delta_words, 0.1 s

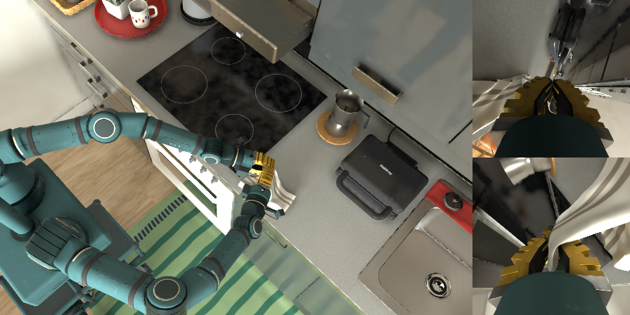R 137 1220 552, 32 14 94, -24 97 -6, 4. L 153 1240 589, 96 22 -18, 24 -97 7, 1. Camera 2226, 3 89 45, 100 -3 0

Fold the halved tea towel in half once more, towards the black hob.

R right 0 open 2 L right 1 up 1 open 1
